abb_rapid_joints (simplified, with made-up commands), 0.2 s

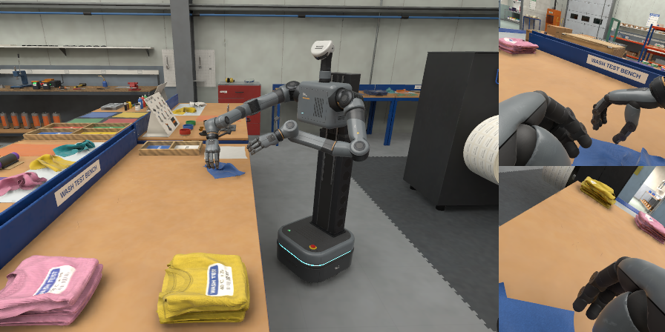R joints 64 31 -56 56 91 -50 -25, 728 -65 57, -4 13 -99, 62 78 8, 38, tips 17 21 123, 26 74 124, 6 77 124, -15 74 121. L joints 21 43 -49 124 -2 -54 112, 554 12 142, 31 -70 -64, -94 -34 -8, 31, tips 17 -23 124, 26 -71 125, 6 -71 125, -15 -71 121. Torso joints 649. Base. Camera 1422 1278 606, -52 -78 -35, -83 55 1
T_ROB_R: MoveAbsJ [64.1,31.1,-56.1,56.3,90.7,-50.1,-25.1], v10, fine, tool0;
T_ROB_R: g_MoveTo 37.6;
T_ROB_R: Set_thumb [17.0,21.0,123.2];
T_ROB_R: Set_index [26.0,73.6,124.3];
T_ROB_R: Set_middle [5.6,76.5,124.4];
T_ROB_R: Set_ring [-15.0,74.4,121.1];
T_ROB_L: MoveAbsJ [20.7,42.5,-48.7,123.9,-2.0,-53.8,112.2], v10, fine, tool0;
T_ROB_L: g_MoveTo 30.9;
T_ROB_L: Set_thumb [16.6,-23.3,123.5];
T_ROB_L: Set_index [25.7,-70.9,125.1];
T_ROB_L: Set_middle [5.6,-70.6,124.6];
T_ROB_L: Set_ring [-14.7,-71.2,121.2];
Set_torso [649.2];
Set_base [0.0,0.0,0.0];

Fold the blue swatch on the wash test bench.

T_ROB_R: MoveAbsJ [64.3,28.4,-57.8,54.9,88.2,-48.6,-28.7], v150, fine, tool0;
T_ROB_R: g_MoveTo 35.9;
T_ROB_R: Set_thumb [17.0,20.0,123.2];
T_ROB_R: Set_index [26.0,74.6,124.3];
T_ROB_R: Set_middle [5.6,75.5,124.4];
T_ROB_R: Set_ring [-15.3,73.8,121.2];
T_ROB_L: g_MoveTo 31.1;
T_ROB_L: Set_thumb [16.7,-23.4,123.6];
T_ROB_L: Set_index [25.7,-71.0,125.1];
T_ROB_L: Set_ring [-15.1,-71.2,121.2];
